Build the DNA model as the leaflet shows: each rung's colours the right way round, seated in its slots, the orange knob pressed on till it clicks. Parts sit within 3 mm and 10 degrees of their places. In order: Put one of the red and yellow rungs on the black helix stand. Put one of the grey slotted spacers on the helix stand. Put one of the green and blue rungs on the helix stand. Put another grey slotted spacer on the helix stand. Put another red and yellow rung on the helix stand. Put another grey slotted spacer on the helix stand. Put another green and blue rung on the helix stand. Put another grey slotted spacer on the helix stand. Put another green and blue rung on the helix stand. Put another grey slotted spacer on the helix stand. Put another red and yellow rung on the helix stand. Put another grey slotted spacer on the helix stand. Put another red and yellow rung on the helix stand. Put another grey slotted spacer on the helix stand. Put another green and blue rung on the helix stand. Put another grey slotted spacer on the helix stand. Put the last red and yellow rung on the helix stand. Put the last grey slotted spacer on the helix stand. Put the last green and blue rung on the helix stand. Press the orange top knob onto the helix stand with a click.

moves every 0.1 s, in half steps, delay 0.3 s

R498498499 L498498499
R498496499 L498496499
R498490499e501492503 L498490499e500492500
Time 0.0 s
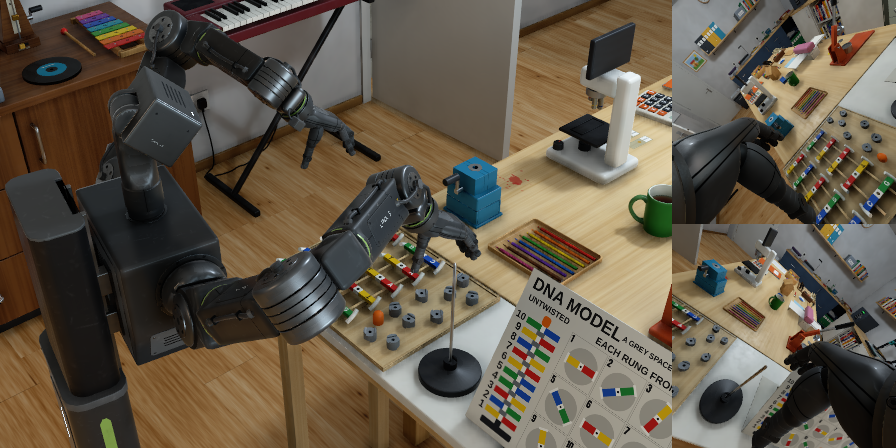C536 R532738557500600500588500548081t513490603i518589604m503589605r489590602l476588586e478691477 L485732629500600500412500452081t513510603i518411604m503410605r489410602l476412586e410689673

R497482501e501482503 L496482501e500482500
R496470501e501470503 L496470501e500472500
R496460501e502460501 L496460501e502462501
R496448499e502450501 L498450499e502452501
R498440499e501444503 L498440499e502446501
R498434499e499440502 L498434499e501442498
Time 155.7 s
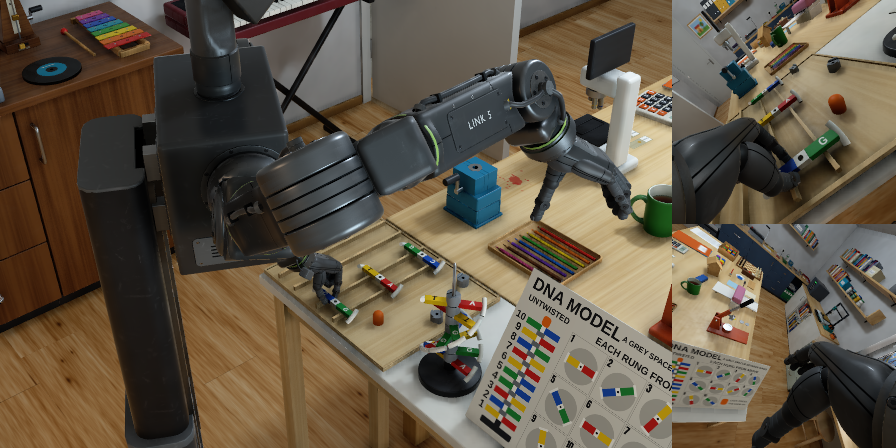C536 R565664485500600500598500518081t513490603i518589604m503589605r489590602l476588586e490617426 L483809617506599492422500438005t513476605i513452606m506464563r492467556l482467550e437708648

L503440497501514499500m500500497l501500498
L524410481500536500500t502487496i502513495m500500497r500500497l501500498
L548392461500558500500
L572386441500574500500t502488497m500500497r500500498l500500498
L587386428500582500500r500500498l500500498
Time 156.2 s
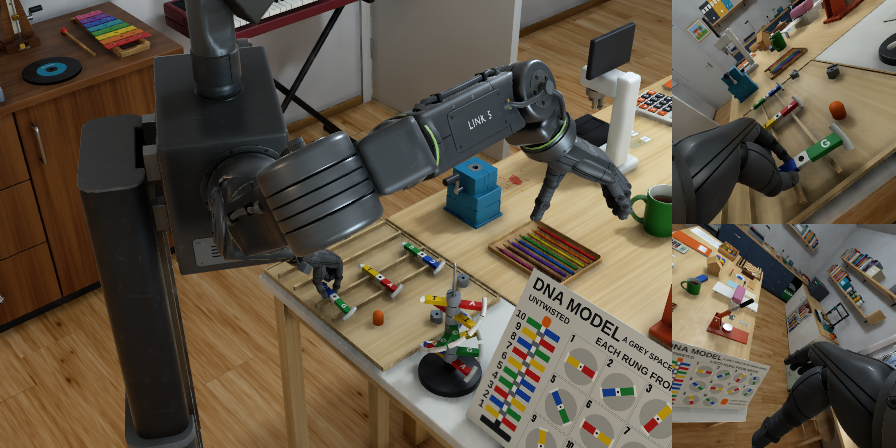C536 R565664485500600500598500518081t513490603i518589604m503589605r489590602l476588586e490617426 L483803617506599492419500441004t513474604i514453605m506463559r492467553l483467548e436706650

L596390422499584499500
L598390420499586499500m500500498r500500498l500500498e550458520
L598388420499586499500e561462517
L600386418499586499500
L601386417497586497500t501487496m500499498r500499499l500499499
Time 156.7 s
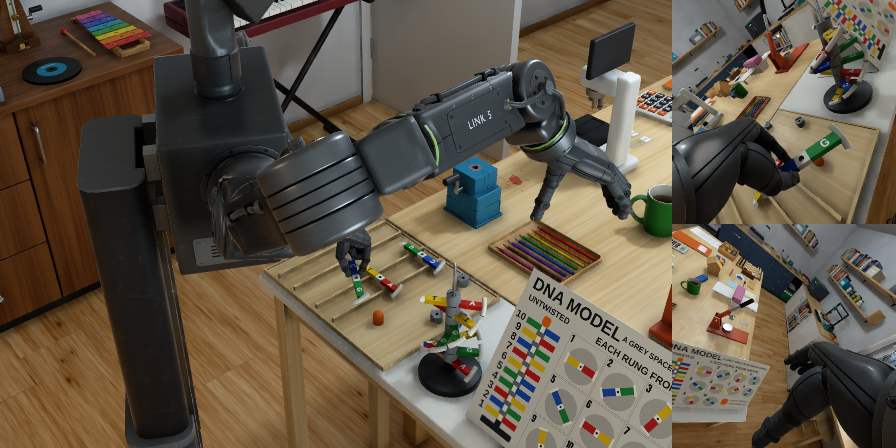C536 R566664485500600500598500518081t513490603i518589604m503589605r489590602l476588586e490617426 L499782605501600491401499487004t513475604i513453605m506463556r492467550l482467545e441694657

L601386417496586499500
L602386415496588499500
L602390415499588499500
L608400412499586499500r499499499l500499499
L611416409499582499500
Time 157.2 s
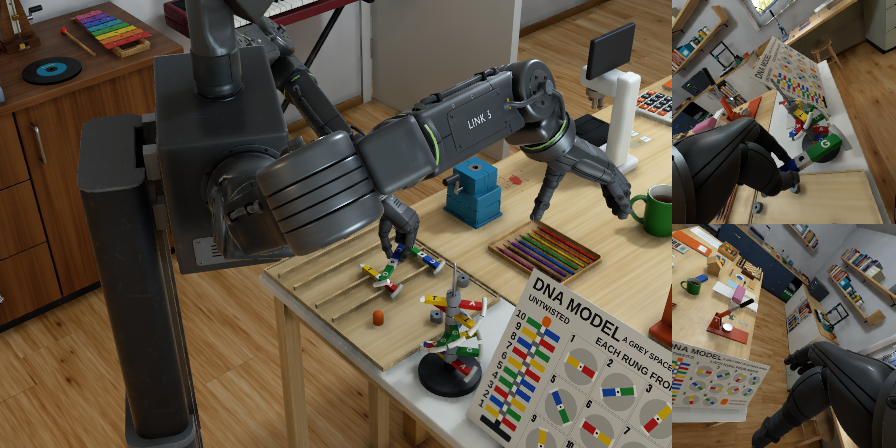C536 R565664485500600500598500518081t513490603i518589604m503589605r489590602l476588586e490617426 L516762591495600491408499539004t513475604i513453605m506462553r492466548l482466543e455688659

L600444415497570500500
L580470430497552500500
L550488453499532499500r500499500
hold
hold
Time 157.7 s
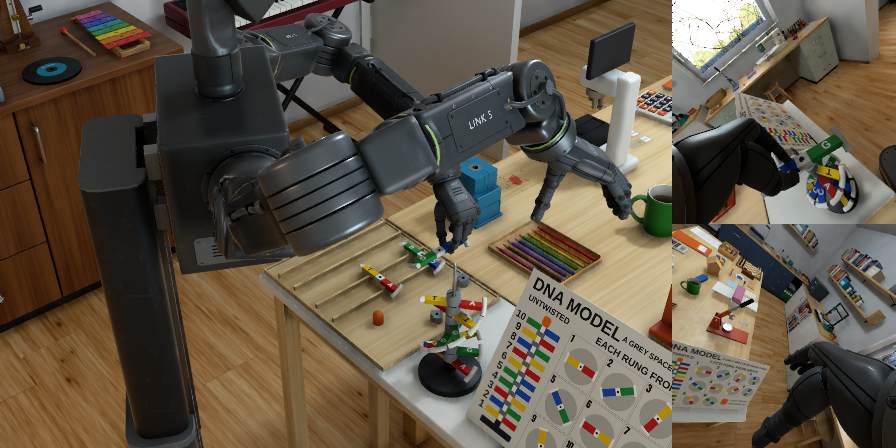C536 R566664485500600500598500518081t513490603i518589604m503589605r489590602l476588586e489617426 L539744573491599495447499585004t513474604i513453605m506462553r491465547l482465542e483684651

L499498499499502499500
hold
hold
hold
L500502500
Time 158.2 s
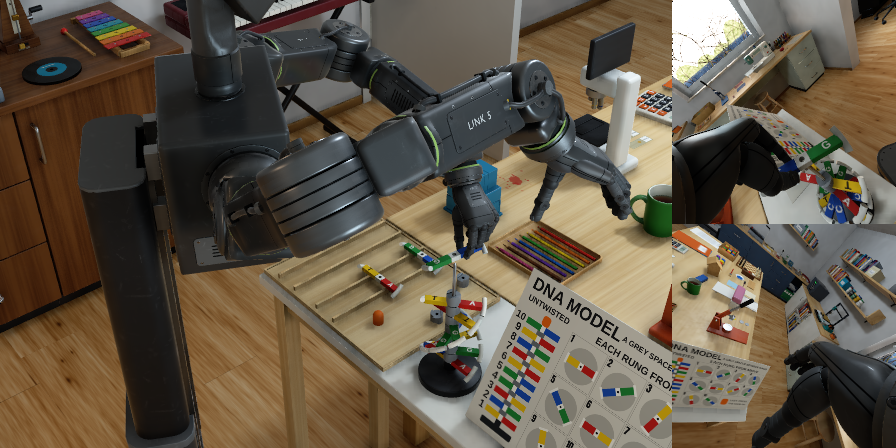C536 R565664485500600500598500518081t513490603i518589604m503589605r489590602l476588586e489617426 L544744568491599495456500590004t513475604i513453605m506462553r491464547l482465542e491685646

L501506499
L500510500
L500512500
L499514501
L499516501
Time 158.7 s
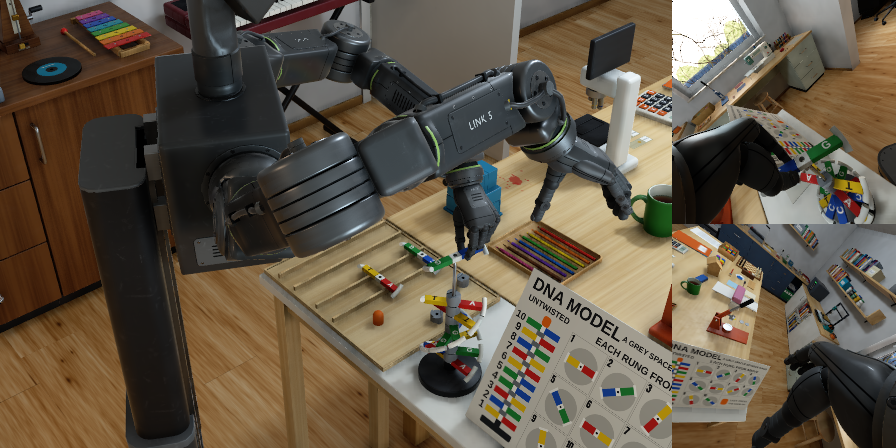C536 R565664485500600500598500518081t513490603i518589604m503589605r489590602l476588586e489617426 L545744568491599495456500590004t513474604i513453605m506462553r491464547l482465542e491685646

L497514500
L497508500
hold
hold
hold
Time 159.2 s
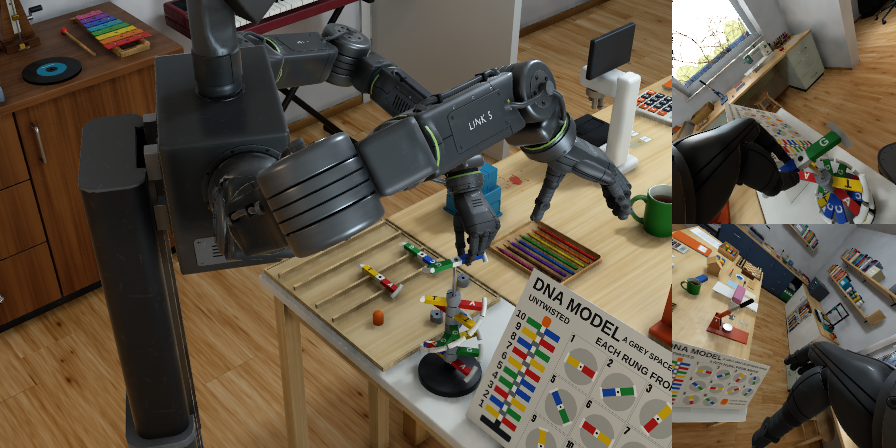C536 R565664485500600500598500518081t513490603i518589604m503589605r489590602l476588586e489617426 L545747568490599495456500590004t513475604i513453605m506462553r491464547l482465542e491686645

Lt502487496i502512496
hold
hold
hold
hold
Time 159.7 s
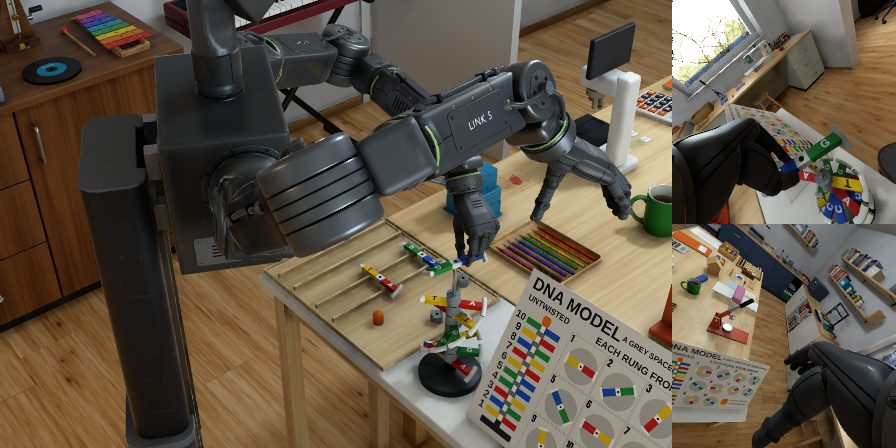C536 R565664485500600500598500518081t513490603i518589604m503589605r489590602l476588586e489617426 L545748568491599495456500590004t513474604i513453606m506462553r491464547l482465542e491687645

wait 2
L496508499
L496520499
L496542499
L499560499
L497570500e505528483
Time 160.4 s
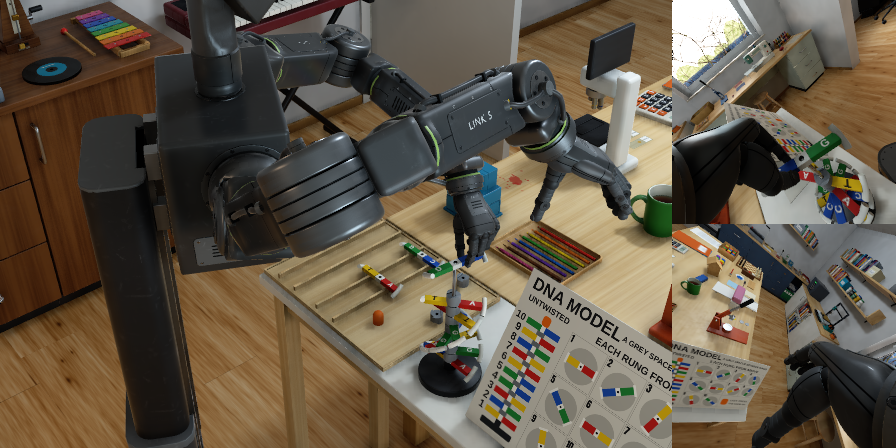C536 R565664485500600500598500518081t513490603i518589604m503589605r489590602l476588586e489617426 L545748568491599495456500590004t513474604i513453606m506462553r491464547l482465542e491687645

L497572500
L497558500
L497542500
L499522499501508499500
L497510497501516499500
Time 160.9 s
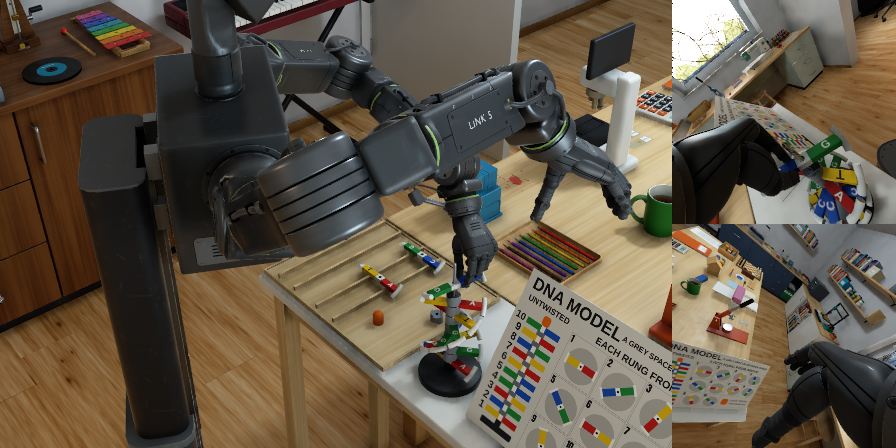C536 R565664485500600500598500518081t513490603i518589604m503589605r489590602l476588586e489617426 L545760568490599495456500590004t513474604i513453606m506462553r491464547l482465542e492692642

Lt500489497i502513495
hold
hold
Lt501488496
hold
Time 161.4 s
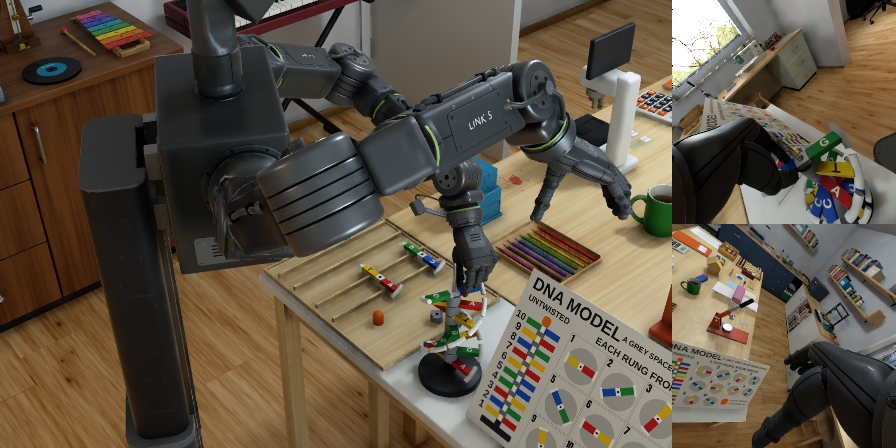C536 R565664485500600500598500518081t513490603i518589604m503589605r489590602l476588586e489617426 L545765568490599496462500592001t513472604i514455605m506462553r491464547l482465542e493694640

hold
Lt501493499i501506498
L499498501t500499500i500501500
Lt500500499i500500499
Lt500500499i500500499
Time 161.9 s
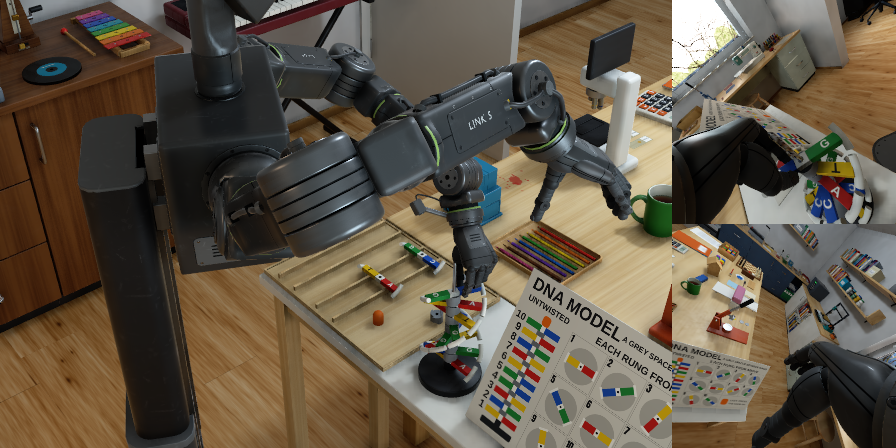C536 R565664485500600500598500518081t513490603i518589604m503589605r489590602l476588586e489617426 L545764568491599496462500593004t512474604i513454606m506462553r491464547l482465542e493694640

L497498500t500501499i500499499
Lt501502500i500498500
L497494500t501507500i499489500m500501504r500500501l500502502
L499488501t500512500i499484500r500502505l500502504
L500468503t500512500i499484500m500501506r500501504l500501503
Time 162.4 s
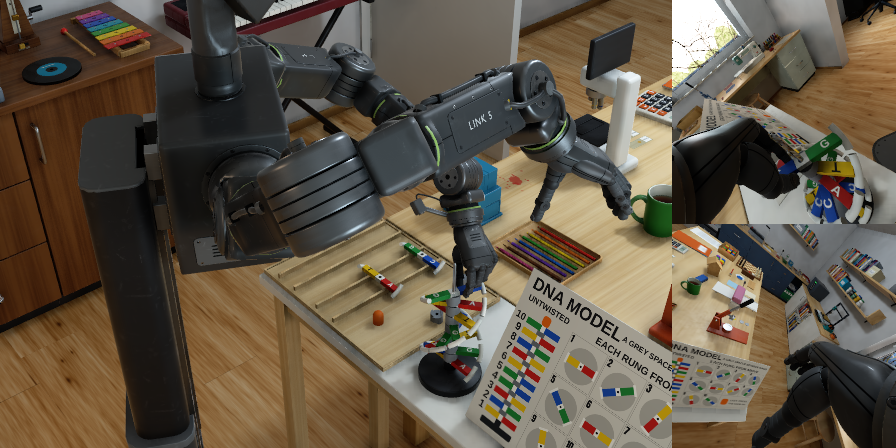C536 R565664485500600500598500518081t513490603i518589604m503589605r489590602l476588586e489617426 L545764568490599496462500593008t512477604i513451605m506462553r491464547l482465542e493694640

L500450511499496501500t500507500m499500505l501500505
L494450538497480503500t500501500i500496500m499500505r500500502
L485462568496460504500m500500503
L477480594496440507500r500500502e425470561
L473496607495430509500r500500502l500500501e414470562
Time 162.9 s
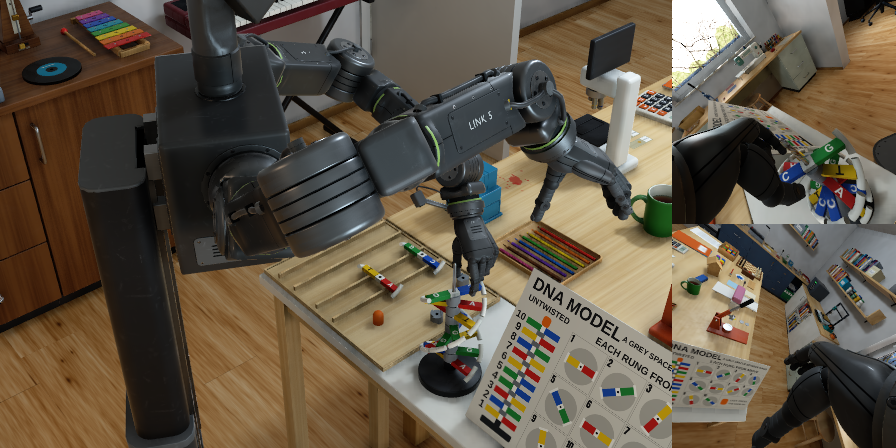C536 R566664485500600500598500518081t513490603i518589604m503589605r489590602l476588586e489617426 L545761568490599496462500592028t512489604i512434605m505464559r491465551l482467547e492692641

L473520607492424509500
L477546597490422507500
L481572578492420506500r500501501
L485590560490420505500
L486604544490420505500
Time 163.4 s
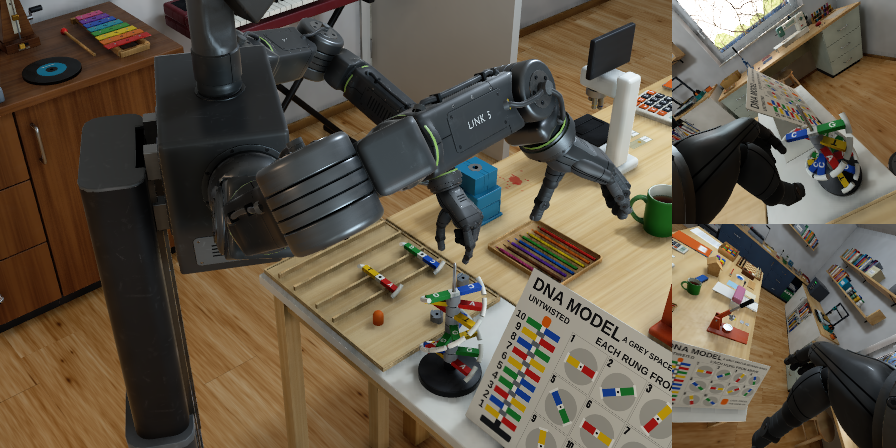C536 R565664485500600500598500518081t513490603i518589604m503589605r489590602l476588586e489617426 L541758587489599488426500568028t512488604i512433605m505464562r492466555l482467550e479687653

L487610534489420503500
L488614527490420502500
L489614526490420499500
L488614527491420497500
L487610526490422496500
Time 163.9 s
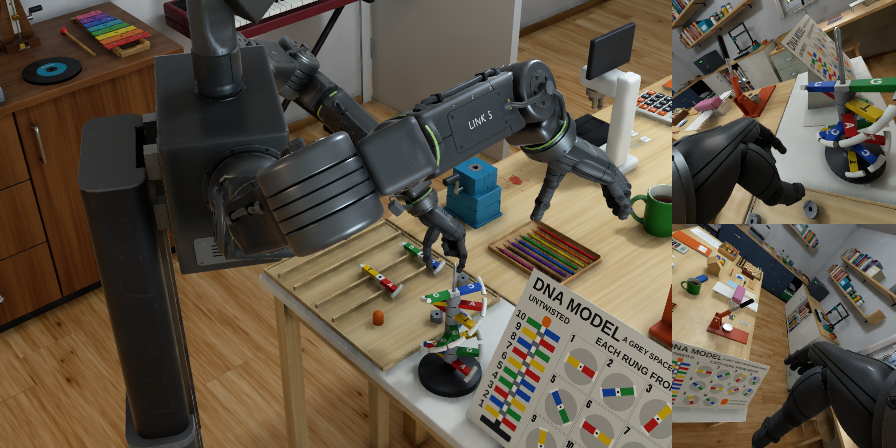C536 R565664485500600500598500518081t513490603i518589604m503589605r489590602l476588586e489617426 L539776598495597476402499519028t512488604i512433605m505464562r492467555l482467550e466696653

L485598524493432496500
L485580519496446496500
L489552512499464499500
L493528504
hold
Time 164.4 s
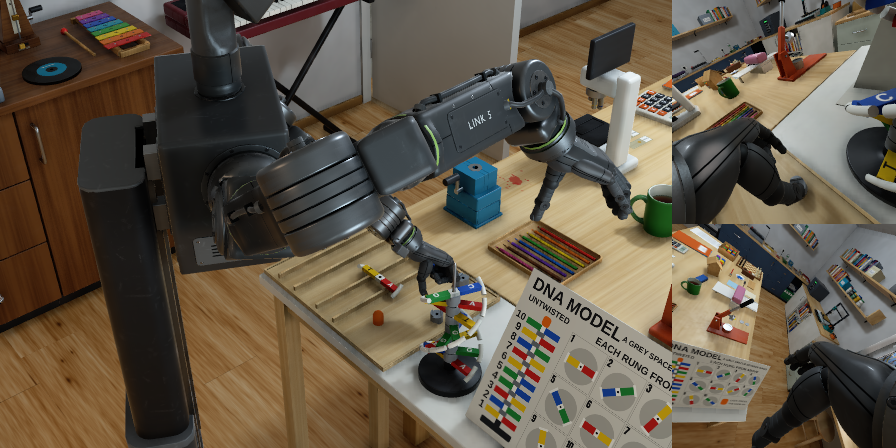C536 R565664485500600500598500518081t513490603i518589604m503589605r489590602l476588586e489617426 L538797603510595470405500469028t512488604i512433605m505464562r492467555l482467550e454717641

hold
hold
hold
L497518500500498500500t500495500i500505500
L496534499
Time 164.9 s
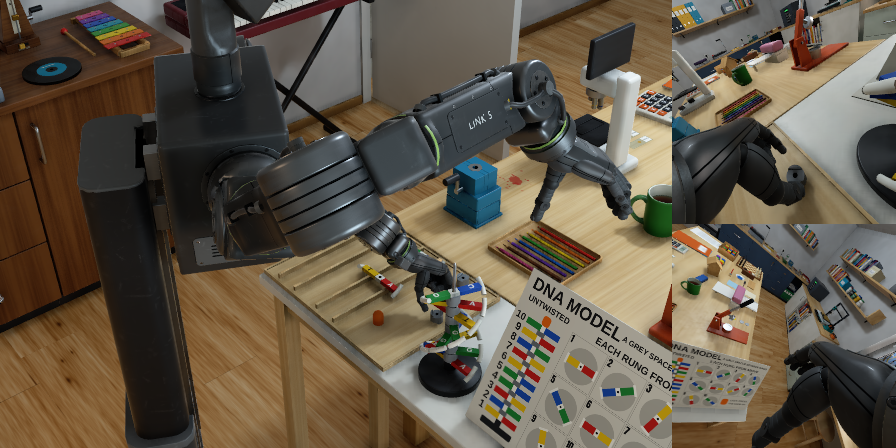C536 R566664485500600500598500518081t513490603i518589604m503589605r489590602l476588586e490617426 L537803604514595471409500458028t512488604i512433605m505464562r492467555l482467550e451723635

L494542500500496500500t500495500i500505500
L497538500t500496500i500506500e507516479
L497526500t500496500i500506500
L500514500501500499500i500506500
Lt500496500i500506500
Lt500496500i501506500
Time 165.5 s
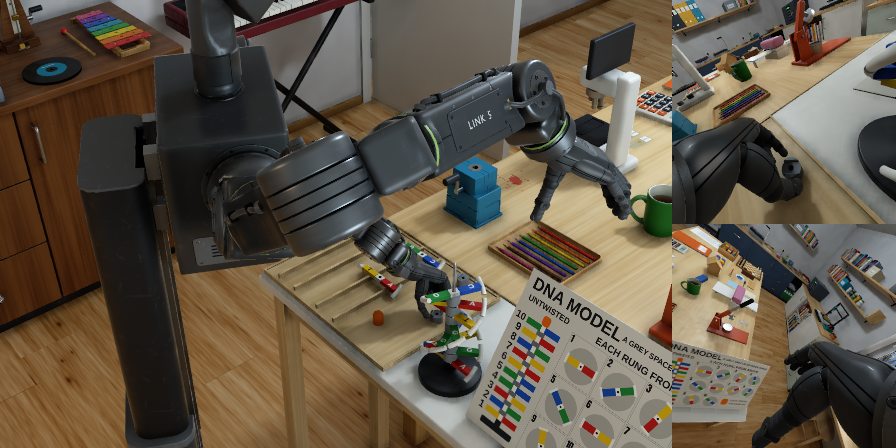C536 R565664485500600500598500518081t513490603i518589604m503589605r489590602l476588586e490617426 L536807604514595471410500456020t513483604i512438606m505464562r492467555l482467550e451726631

Lt500501500i500503500
L497494500t500496499i501506498
L497472500t501491498i502510497m500500498r500500498l500500498
L498440496500502500500t501486497i502512496m500500497
L501398484500510500500i501511497r500500497
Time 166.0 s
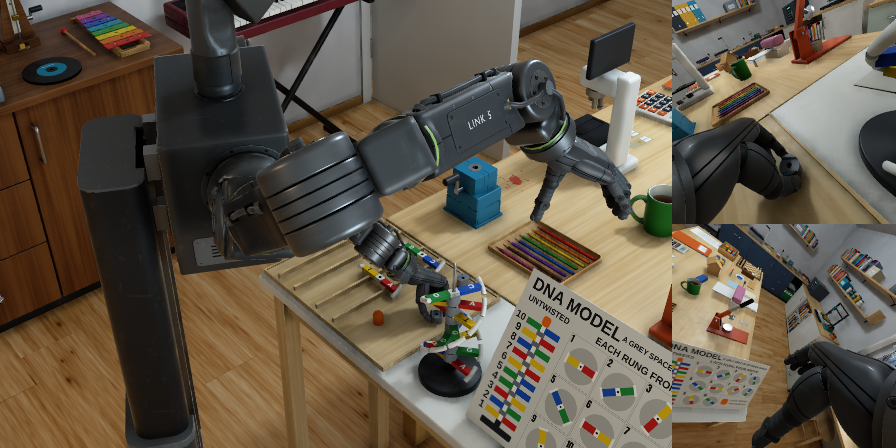C536 R565664485500600500598500518081t513490603i518589604m503589605r489590602l476588586e489617426 L537810604514595471410500456013t513480605i513445606m506464562r492467555l482467550e452727630

L502364469499520499500i501512496m500500497l501500498e505436571
L503342456499530499500r500500498e516424576
L503334448499536501500m500500497r500500498l501500498e526420571
L503332442499538501500e534422563
L503332439499540501500m500500497r500500498l500500498
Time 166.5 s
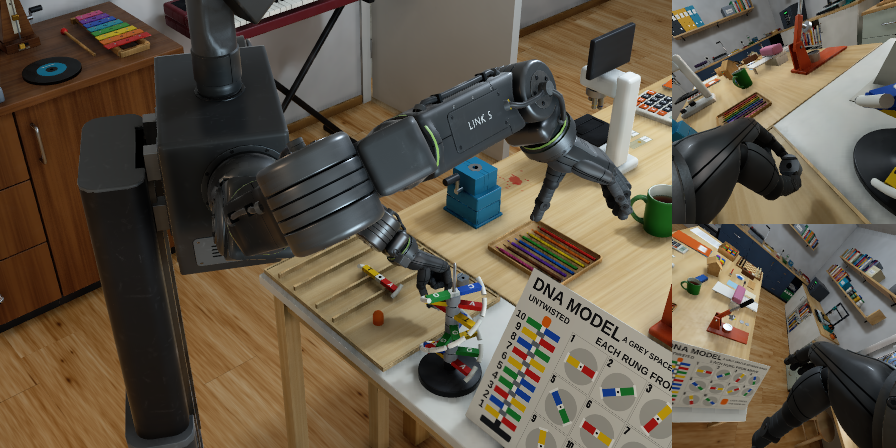C536 R565664485500600500598500518081t513490603i518589604m503589605r489590602l476588586e490617426 L537797602514595471409501460012t513479604i513447605m506463559r492467552l482467548e451721638

L503332439499540501500
L502336433499540501500
L506356412499540501500m500499498r500499498l500499499
L507384391499540501500
L510428388499534501500
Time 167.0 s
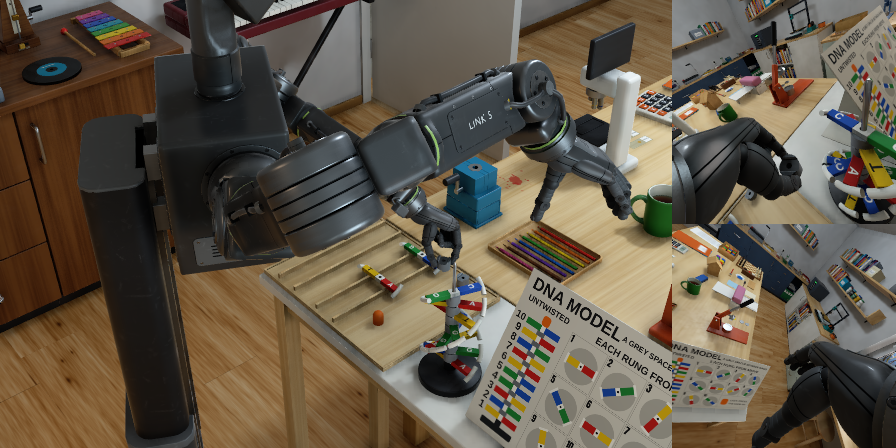C536 R566664485500600500598500518081t513490603i518589604m503589605r489590602l476588586e490617426 L538764591506595469401501483012t513479605i513447605m506463555r492467550l482467545e457706650

L509466401500526500500
L505490433t502487497r500499499l500499499
L500498465
hold
hold
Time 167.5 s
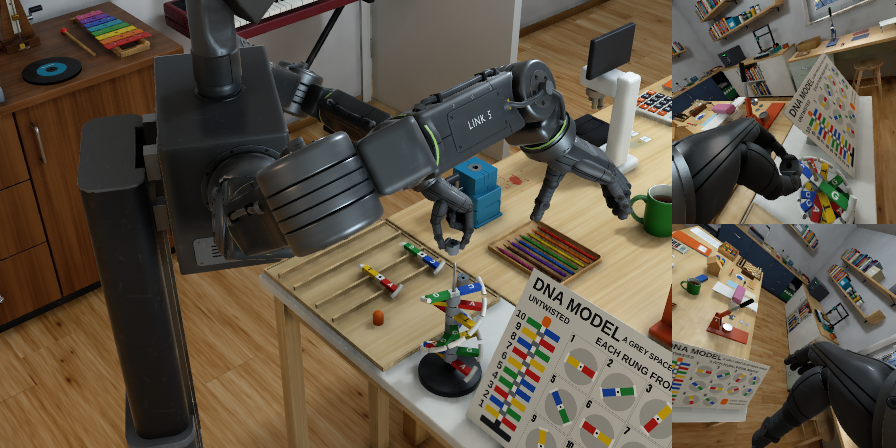C536 R566664485500600500598500518081t513490603i518589604m503589605r489590602l476588586e489617426 L540743572498595468400500507012t513479605i513447605m506462553r492466548l482466544e470706647

Li502511497r499499500
hold
L500502500499502499500
L503504500499506499500
L501506501499508499500
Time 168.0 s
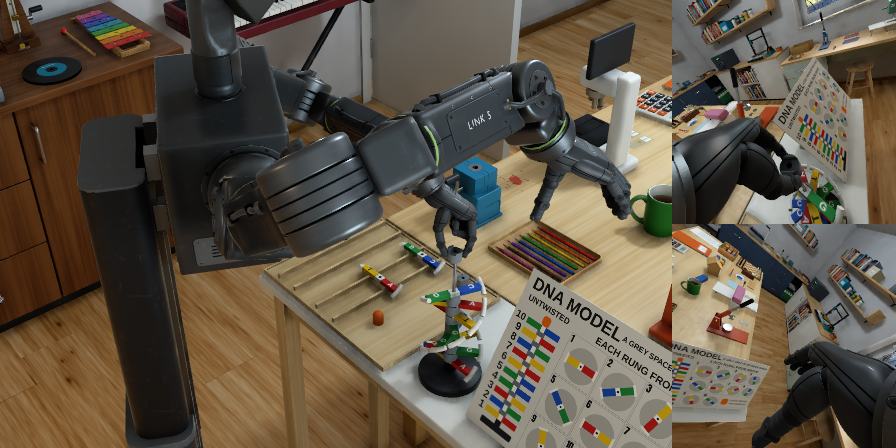C536 R565664485500600500598500518081t513490603i518589604m503589605r489590602l476588586e489617426 L540743567497595468401500510012t513480605i513447605m506462553r492465547l482465543e472708644

L499508501
L497510500
L497512500e500498500
L497514500
L499514501
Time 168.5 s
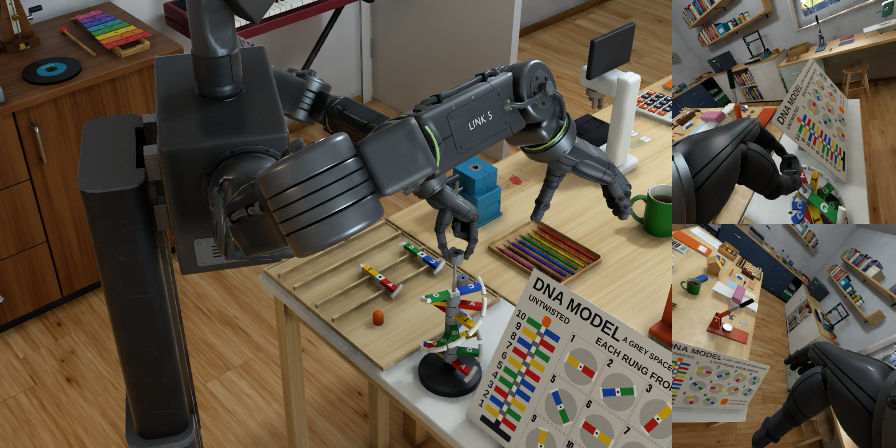C536 R565664485500600500598500518081t513490603i518589604m503589605r489590602l476588586e489617426 L541744567496594467401501514012t513479605i513446606m506462553r491464547l482465543e472707645

L497510500
L497506500
hold
hold
hold
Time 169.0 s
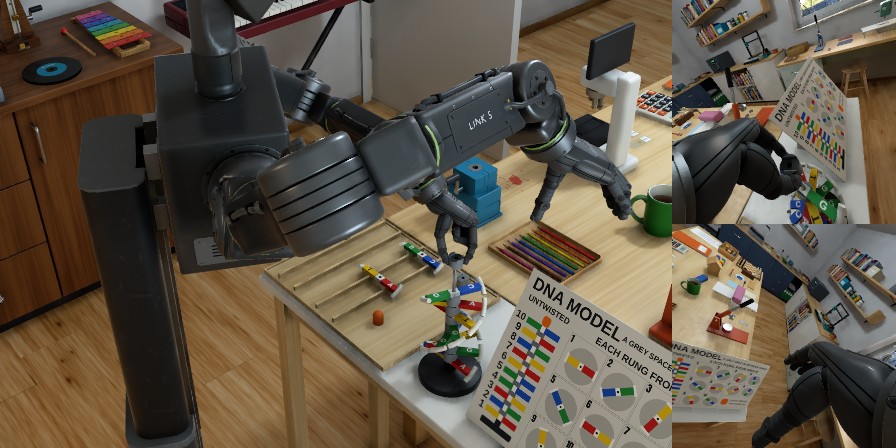C536 R565664485500600500598500518081t513490603i518589604m503589605r489590602l476588586e489617426 L541746567496594467401501514012t513479605i513446606m506462553r491464547l482465543e472707645

L499512501
L499526501501500499500
L499554501
L499574501
L499574501
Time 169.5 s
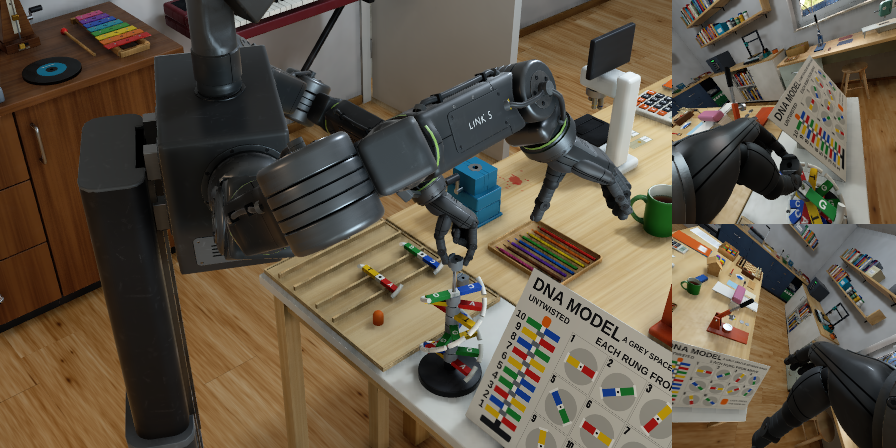C536 R565664485500600500598500518081t513490603i518589604m503589605r489590602l476588586e489617426 L541747567496594467401501514012t513479605i513446606m506462553r491464547l482465543e472708644

L497558500
L499534499
hold
L499506501
Lt500487497i501511497
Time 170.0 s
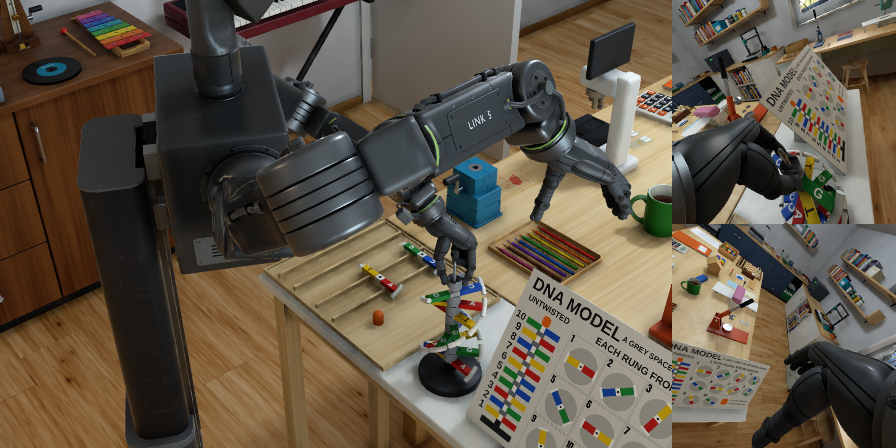C536 R565664485500600500598500518081t513490603i518589604m503589605r489590602l476588586e490617426 L541759567497595468401501514012t514479605i513447606m506462553r491464547l482465543e469712642

hold
Li502513496
hold
hold
L497498500t501494498i501506498
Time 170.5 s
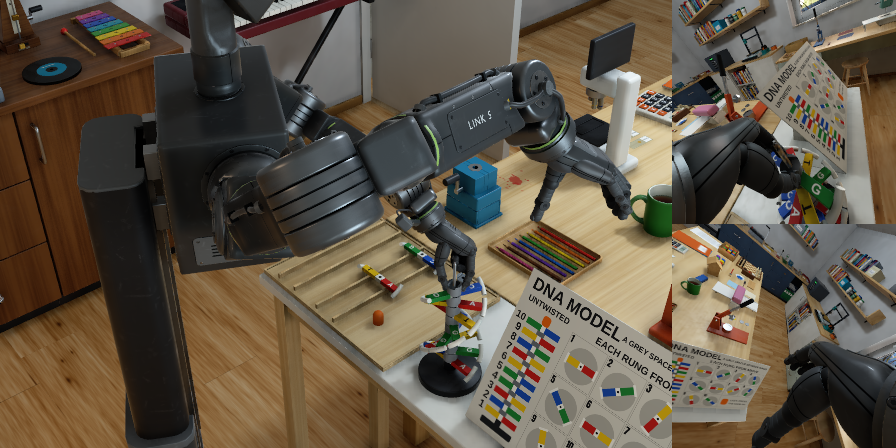C536 R565664485500600500598500518081t513490603i518589604m503589605r489590602l476588586e490617426 L541762567497595468401501514008t513476604i513450605m506462553r491464547l481465543e469713641

Lt500499500i499500500
Lt501500500i500499500
Lt500501500i500499500
L497498500i500499500
Lt500501499i500499499
